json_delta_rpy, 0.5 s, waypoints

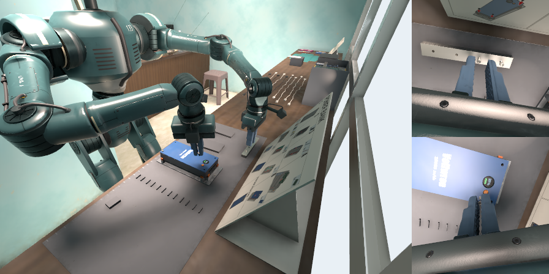R 492 -70 104, 0 22 -98, 89 44 10, 5. L 582 154 45, 0 0 -100, -6 -100 0, 17. Base. Camera 754 -465 462, -43 72 -54, 85 52 2

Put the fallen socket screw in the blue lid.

{"right": {"position": {"x": 13.1, "y": -3.8, "z": -9.1}, "rotation": {"roll": -8.1, "pitch": -4.9, "yaw": 46.6}, "grip": 0.00}, "left": {"position": {"x": 0.0, "y": -0.1, "z": 0.0}, "grip": 0.16}, "base": {"forward": 0.1, "left": 0.0, "turn_left": 0.0}}
